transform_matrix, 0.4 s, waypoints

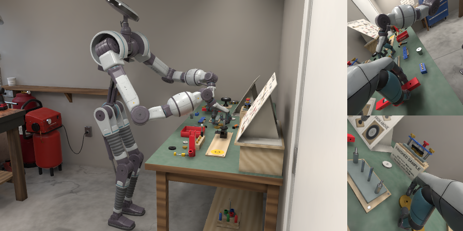R 742 3 853, 3 0 -100, 91 41 3, 23, tips 24 28 133, 25 88 136, 9 56 79. L 592 294 894, 0 0 -100, -25 97 0, 16, tips 21 -40 153, 30 -76 154, 5 -76 154. Base. Camera 1062 -2058 1455, -30 92 -25, 95 30 0
right matrix: -0.406 0.914 0.029 0.742 0.914 0.406 0.001 0.003 -0.011 0.026 -1.000 0.853; gripper: 0.023; thumb: 0.024 0.028 0.133; index: 0.025 0.088 0.136; middle: 0.009 0.056 0.079
left matrix: -0.967 -0.255 -0.001 0.592 -0.255 0.967 0.001 0.294 0.000 0.002 -1.000 0.894; gripper: 0.016; thumb: 0.021 -0.040 0.153; index: 0.030 -0.076 0.154; middle: 0.005 -0.076 0.154
base: 0.000 0.000 0.000

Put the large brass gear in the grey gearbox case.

right matrix: -0.406 0.913 0.034 0.742 0.914 0.406 0.007 0.003 -0.007 0.034 -0.999 0.854; gripper: 0.026; thumb: 0.023 0.026 0.133; index: 0.025 0.090 0.136
left matrix: -0.967 -0.255 0.000 0.592 -0.255 0.967 0.002 0.294 -0.001 0.002 -1.000 0.895; gripper: 0.001; thumb: 0.023 -0.067 0.143; index: 0.030 -0.060 0.148; middle: 0.006 -0.065 0.149
